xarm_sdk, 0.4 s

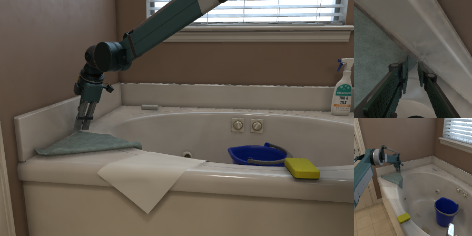R 1321 289 550, 43 11 -90, 90 -11 42, 24. Camera 130 692 847, 78 -59 -23, -60 -80 0
arm.set_servo_cartesian([1321.2, 289.0, 549.5, 154.9, -8.2, 87.1])
arm.set_gripper_position(125)

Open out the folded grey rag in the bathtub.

arm.set_servo_cartesian([1284.3, 272.7, 583.2, 162.3, -7.5, 76.9])
arm.set_gripper_position(177)
